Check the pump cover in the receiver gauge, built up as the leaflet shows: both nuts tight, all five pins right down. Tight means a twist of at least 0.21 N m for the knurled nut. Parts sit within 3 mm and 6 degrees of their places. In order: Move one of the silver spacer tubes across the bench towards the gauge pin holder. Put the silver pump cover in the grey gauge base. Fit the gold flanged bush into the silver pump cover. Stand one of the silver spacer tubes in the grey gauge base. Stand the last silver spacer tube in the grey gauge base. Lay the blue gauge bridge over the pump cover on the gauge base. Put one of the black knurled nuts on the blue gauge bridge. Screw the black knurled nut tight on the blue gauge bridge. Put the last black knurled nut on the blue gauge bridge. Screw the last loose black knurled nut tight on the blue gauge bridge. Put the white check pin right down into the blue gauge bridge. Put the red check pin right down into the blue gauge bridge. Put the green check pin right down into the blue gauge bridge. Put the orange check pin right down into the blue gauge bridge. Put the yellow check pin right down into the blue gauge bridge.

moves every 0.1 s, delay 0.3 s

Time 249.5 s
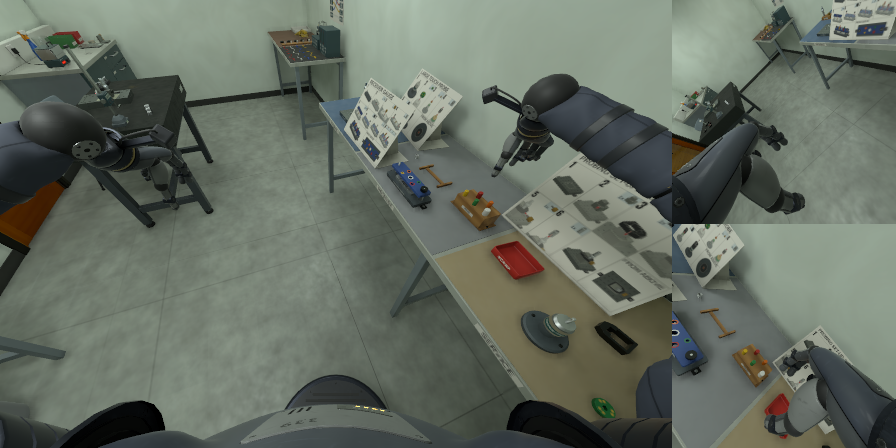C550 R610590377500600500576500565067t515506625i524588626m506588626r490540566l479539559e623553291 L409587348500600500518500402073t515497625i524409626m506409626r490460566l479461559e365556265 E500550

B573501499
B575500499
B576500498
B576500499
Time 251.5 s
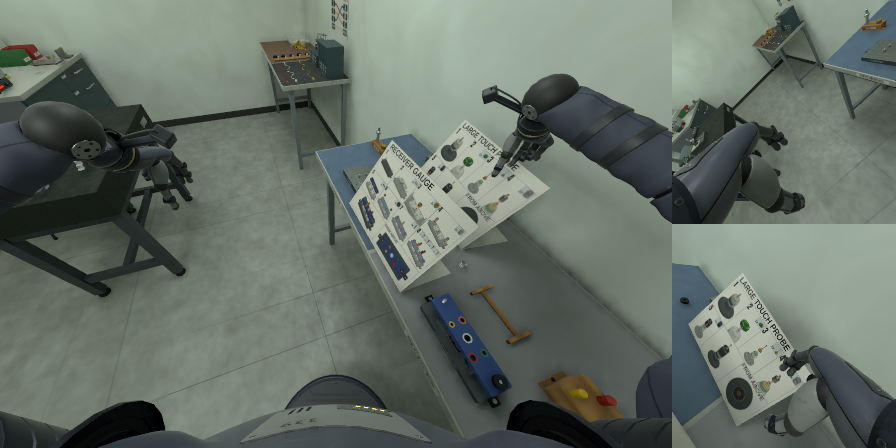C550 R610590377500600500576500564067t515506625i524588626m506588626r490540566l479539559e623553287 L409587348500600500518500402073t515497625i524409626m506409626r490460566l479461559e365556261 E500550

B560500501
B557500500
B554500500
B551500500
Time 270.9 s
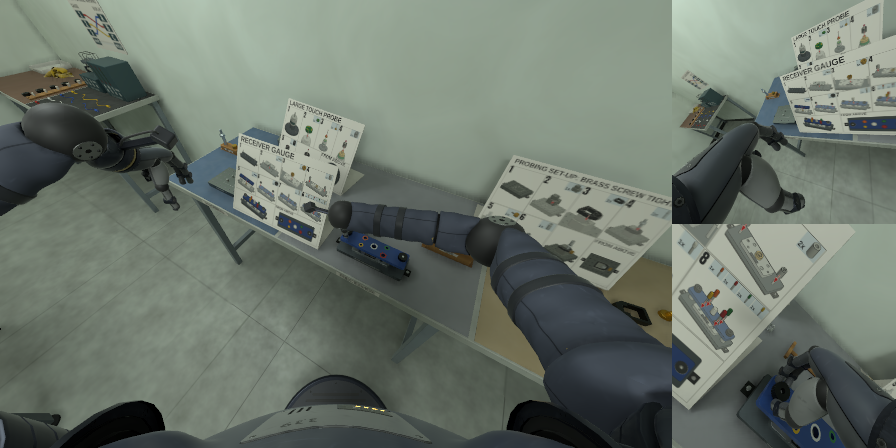C550 R509650370501600501532498595022t515527624i524563626m506565625r490543556l478542551e573585312 L409588349500600500518500402073t515497625i524409626m506409626r490460566l479461559e365556262 E500550

R501499499500489501500t501500500i500504500r500498502l500499502
R501499500500491500500r500499504l501498503e507494500
R498499499500493500500r500497504l501498505
R488499494r500499506l500499503
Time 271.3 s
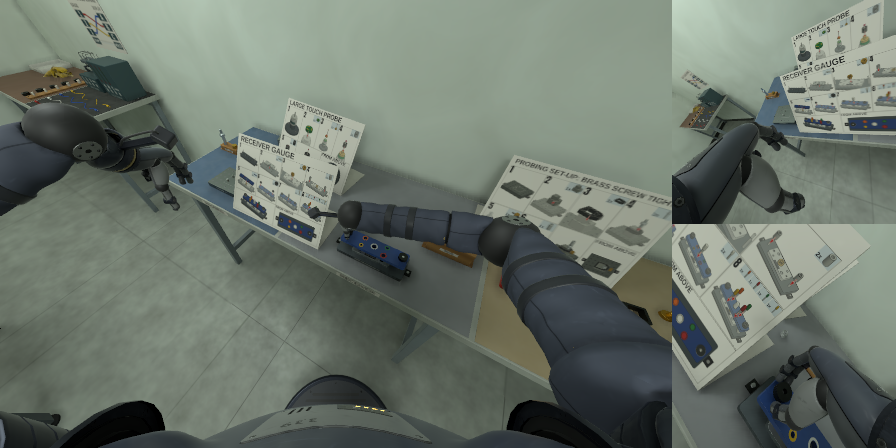C550 R509651369501600500510500599029t514523624i524566626m506568625r490543556l478542551e578584311 L409588348500600500518500402073t515497625i524409626m506409626r490460566l479461559e365556261 E500550

R483499488m500501500r500499503
R505499489m500499500r500500502l500500502
R532499496r500500502e529495492
R534500511m499492498e521493495
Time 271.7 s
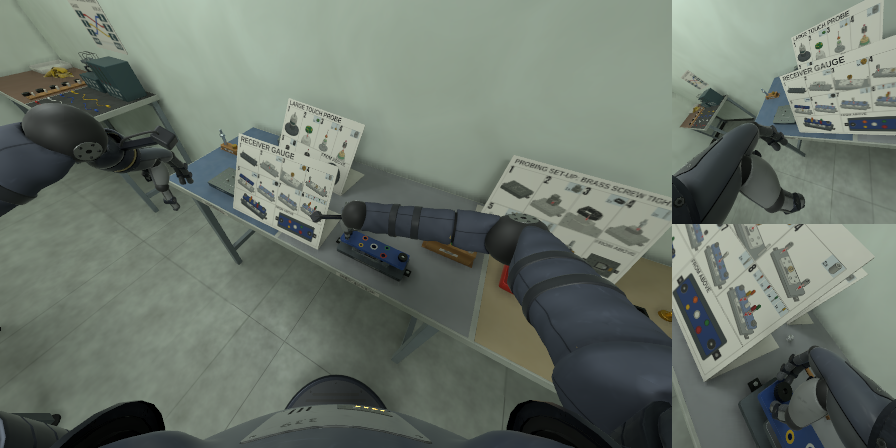C550 R507650368501600500500500600031t515524624i523569626m506570625r490540561l479539556e579583311 L409588349500600500518500402073t515497625i524409626m506409626r490460566l479461559e365556261 E500550

R515501522i499495499m499491498r500500502l500500502e499496502
R482500519m500498499e475500509
R459501506m500501500r500500501e464504510
R462500487t505503500r500500501l501500501e477505505
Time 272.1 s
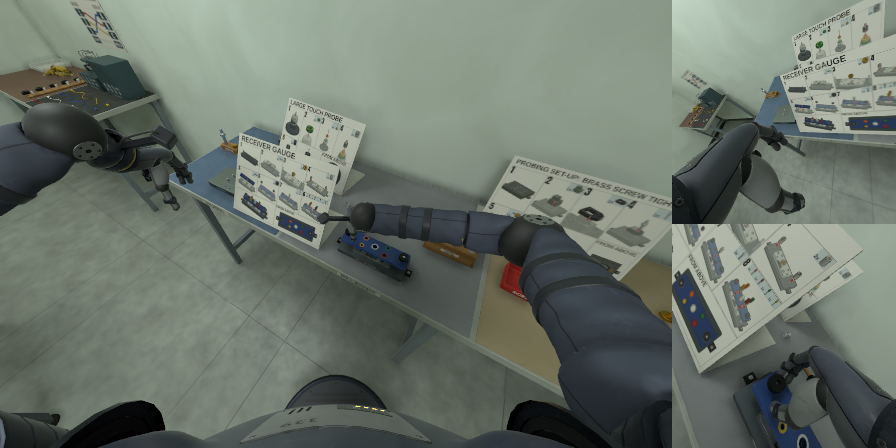C550 R514650370500600500500500600031t515524624i524571626m506569625r490540564l478539558e584581310 L409588349500600500518500402073t515497625i524409626m506409626r490460566l479461559e365556261 E500550

R484499476t510511500e499504499
R522500479t503504500e527500492
R546499493t500501500e539495488
R541501513t499499500
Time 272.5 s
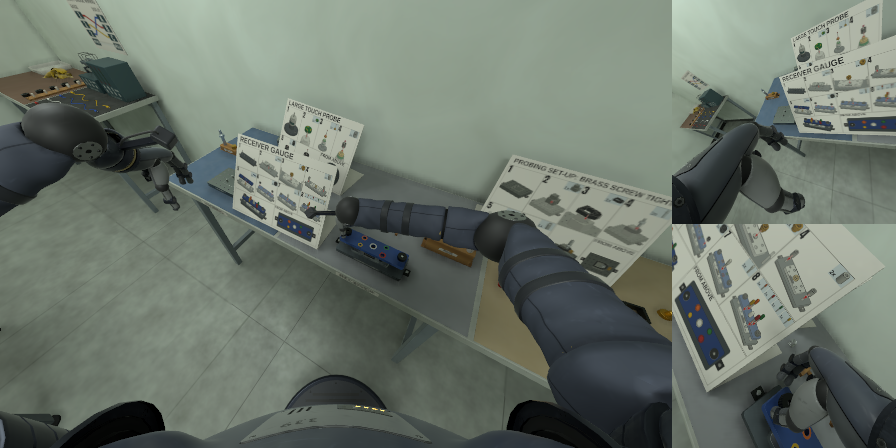C550 R503650371500600500500500600033t513521624i523569625m506569625r490540565l478539559e575582312 L409588349500600500518500402073t515497625i524409626m506409626r490460566l479461559e365556261 E500550

R516502523m499491498
R480500519m500498500 L500500500
R458500506
R463501487e477503506 L496502500
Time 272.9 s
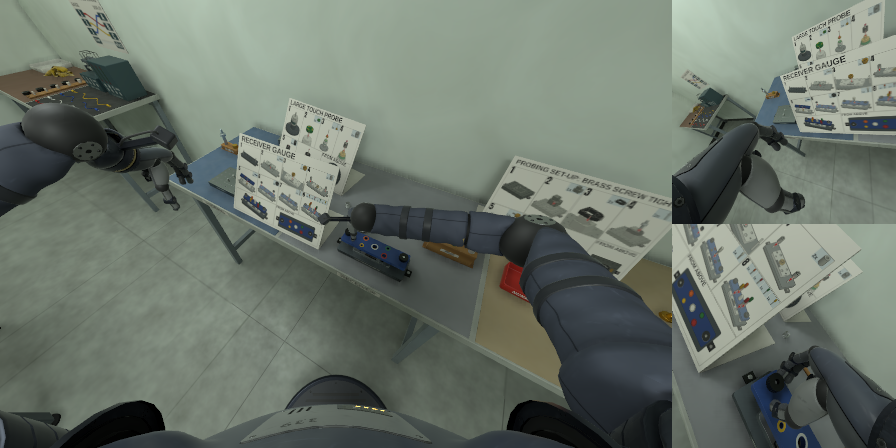C550 R515650370500600500500500600031t515525624i524570625m506570625r490540566l479539560e584582310 L409588349500600500518500402073t515497625i524409626m506409626r490460566l479461559e364556261 E500550

R485500476t511509500
R522500481t503504500
R544500493t501501500
R540502512t499500500
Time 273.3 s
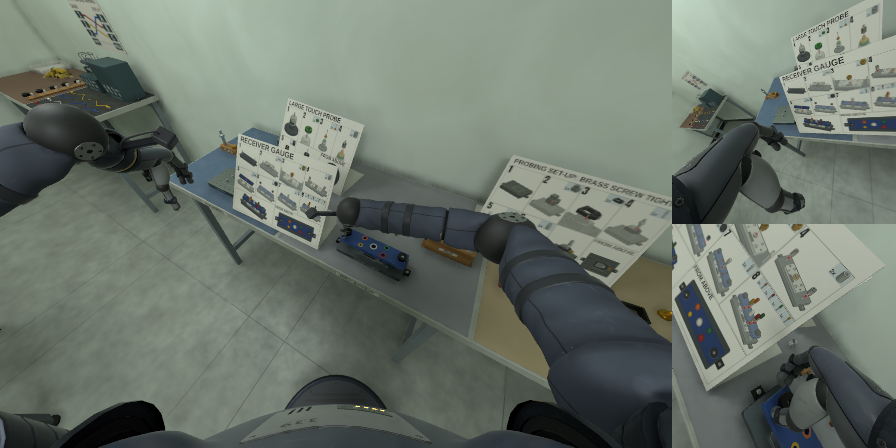C550 R504650370500600500500500600033t513521624i524569625m506569625r490540566l479539560e576583312 L410588349500600500518500402073t515497625i524409626m506409626r490460566l479461559e365556261 E500550

R516503522m499492498e499494503 L503498499
R480500519m500499500 L500499500
R457499505
R463499486m500501500
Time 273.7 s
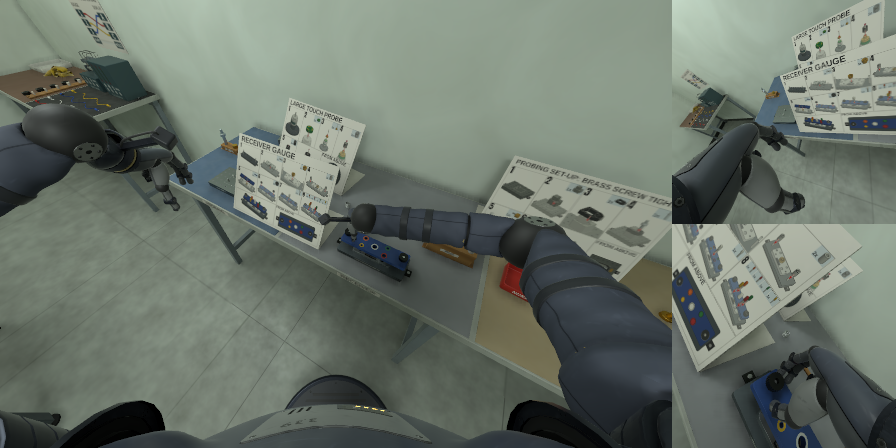C550 R515651368500600500500500600032t516525624i524572626m507570626r490540566l479539560e586582309 L409588348500600500518500402073t515497625i524409626m506409626r490460566l479461559e365556261 E500550

R485498476t511508500 L498501500
R522501481t503503500e525498493
R543500494e536493490
R540502513t499500500e523494494
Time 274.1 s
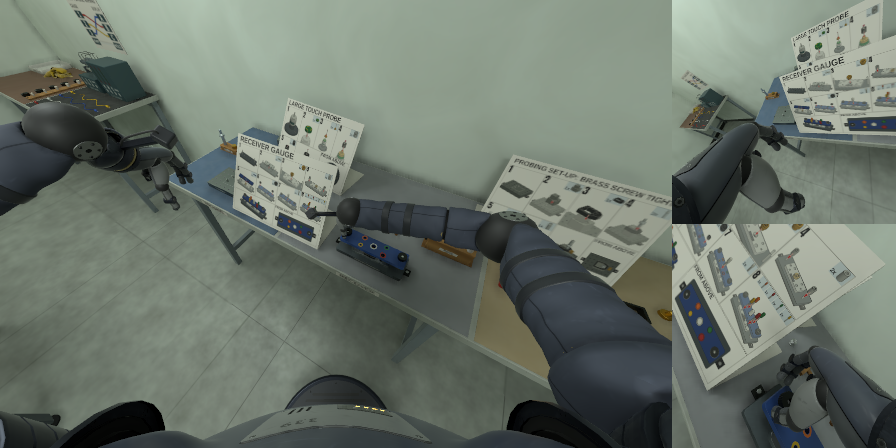C550 R504650369501600500500500600031t514523624i524569625m507569625r490540566l479539560e578583311 L410588349501600500518500402073t515497625i524409626m506409626r490460566l479461559e366556261 E500550

R516503523m498491498e498497502
R481500521m500498500e475500509
R458498509e463503511
R463499488e478504505
